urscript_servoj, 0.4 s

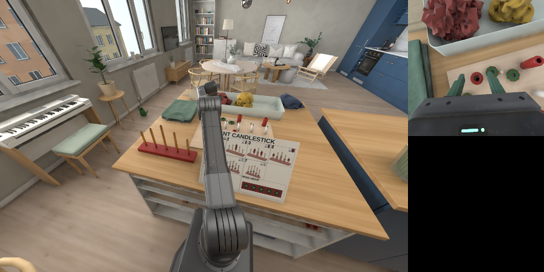R joints -20 72 21 -18 61 -144, 905 180 141, 52 -10 -85, -18 -98 0, 53. Torso joints 455. Base. Head 15 40. Camera -84 23 666, 74 19 -65, 25 -97 0
servoj([-0.3524, 1.2518, 0.3609, -0.3175, 1.0560, -2.5151])
rq_move(132)
set_torso([0.455])
set_base([0.000, 0.000, 0.0000])
set_head([0.2562, 0.6999])

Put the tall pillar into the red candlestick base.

servoj([-0.3482, 1.2718, 0.3723, -0.3213, 1.0246, -2.5081])
set_base([0.000, 0.000, -0.0001])
set_head([0.2532, 0.6995])
